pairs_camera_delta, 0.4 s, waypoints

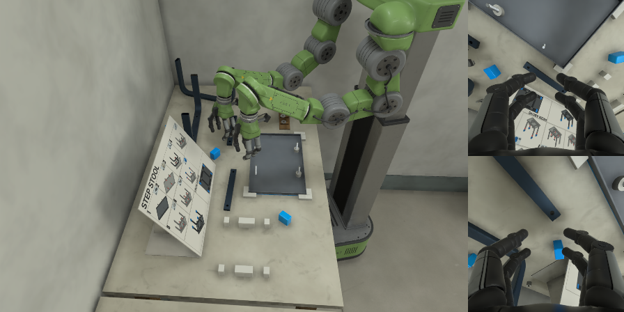R -54 -103 1439, -8 78 62, 68 50 -54, 56, tips 18 -36 147, 18 36 147, -18 36 147, -18 -35 147. L 43 -18 1221, -4 73 68, 49 60 -63, 31, tips 18 23 146, 18 -24 146, -18 -24 146, -18 24 147. Base. Camera 1874, -4 -70 -71

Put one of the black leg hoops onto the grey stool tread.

R: position x=+0 y=+0 z=+0 rotation rx=-0.1 ry=+0.0 rz=+0.0 grip=+1 thumb thumb_x=+0 thumb_y=+0 thumb_z=+0 index index_x=+0 index_y=+0 index_z=+0 middle middle_x=+0 middle_y=+0 middle_z=+0 ring ring_x=+0 ring_y=+0 ring_z=+0 | L: position x=+0 y=+0 z=+0 grip=+1 thumb thumb_x=+0 thumb_y=+0 thumb_z=+0 index index_x=+0 index_y=-1 index_z=+0 middle middle_x=+0 middle_y=+0 middle_z=+0 ring ring_x=+0 ring_y=+0 ring_z=+0 | base forward=+64 left=+29 turn_left=-11.0
